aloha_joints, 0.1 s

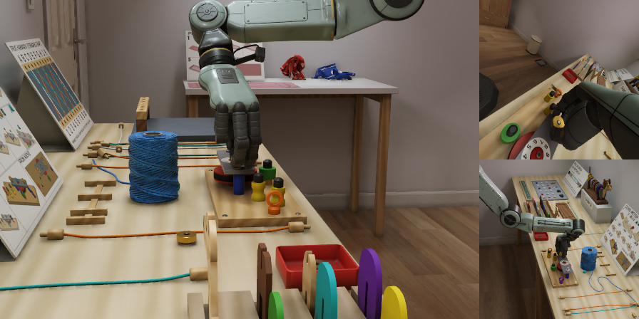R joints -2 32 55 35 -99 -108, 599 128 84, -1 0 -100, -37 93 0, 19, tips 19 37 148, 31 75 149, 7 74 149, -14 52 67. Torso joints 782. Camera 514 1229 318, 7 -97 -21, -100 -8 1
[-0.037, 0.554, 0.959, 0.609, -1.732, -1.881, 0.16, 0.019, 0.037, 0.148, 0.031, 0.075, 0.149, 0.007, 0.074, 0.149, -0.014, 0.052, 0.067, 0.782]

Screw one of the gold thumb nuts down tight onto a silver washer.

[-0.014, 0.421, 1.180, 0.645, -1.610, -1.565, 0.03, 0.022, 0.059, 0.141, 0.029, 0.065, 0.146, 0.007, 0.066, 0.146, -0.014, 0.052, 0.067, 0.782]
